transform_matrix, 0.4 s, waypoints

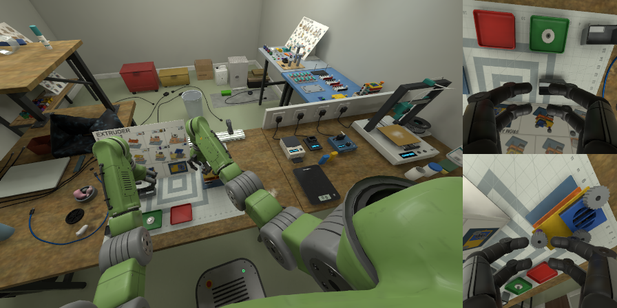R 573 -9 109, -11 10 -99, -70 -72 0, 30, tips 19 -23 130, 18 23 130, -18 20 129, -18 -20 130. L 538 249 137, 0 0 -100, 2 100 0, 22, tips 18 19 131, 18 -19 130, -18 -19 130, -18 18 130. Base. Camera 108 -21 777, 60 -19 -78, -29 -96 0
right matrix: 0.711 -0.695 -0.107 0.573 -0.688 -0.719 0.099 -0.009 -0.146 0.004 -0.989 0.109; gripper: 0.030; thumb: 0.019 -0.023 0.130; index: 0.018 0.023 0.130; middle: -0.018 0.020 0.129; ring: -0.018 -0.020 0.130
left matrix: -1.000 0.015 0.001 0.538 0.015 1.000 0.000 0.249 -0.001 0.000 -1.000 0.137; gripper: 0.022; thumb: 0.018 0.019 0.131; index: 0.018 -0.019 0.130; middle: -0.018 -0.019 0.130; ring: -0.018 0.018 0.130
base: 0.000 0.000 0.000

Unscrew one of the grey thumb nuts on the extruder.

right matrix: -0.177 -0.984 0.020 0.589 -0.974 0.178 0.141 -0.004 -0.143 0.006 -0.990 0.110; gripper: 0.029; thumb: 0.019 -0.022 0.130; index: 0.018 0.022 0.130; middle: -0.018 0.022 0.130; ring: -0.018 -0.021 0.130
left matrix: -1.000 0.015 0.000 0.538 0.015 1.000 0.001 0.249 0.000 0.001 -1.000 0.137; thumb: 0.018 0.019 0.130; ring: -0.018 0.019 0.130
